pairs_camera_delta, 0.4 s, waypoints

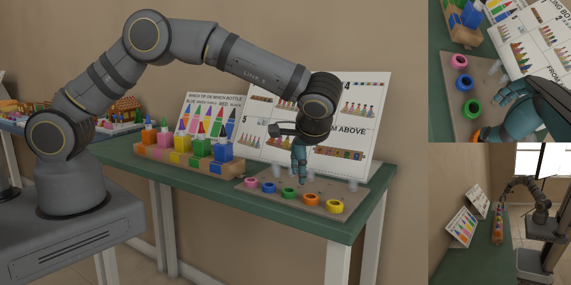R 189 71 682, 4 96 28, 13 -28 95, 44, tips 12 11 104, 20 67 106, 5 68 105. Base. Camera 329, -4 -96 -28

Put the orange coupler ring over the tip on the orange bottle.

position x=+20 y=+21 z=-17 rotation rx=-0.3 ry=+1.5 rz=+0.2 grip=+1 thumb thumb_x=+0 thumb_y=+0 thumb_z=+0 index index_x=+0 index_y=+0 index_z=+0 middle middle_x=+0 middle_y=+0 middle_z=+0 | base forward=+0 left=+0 turn_left=+0.0
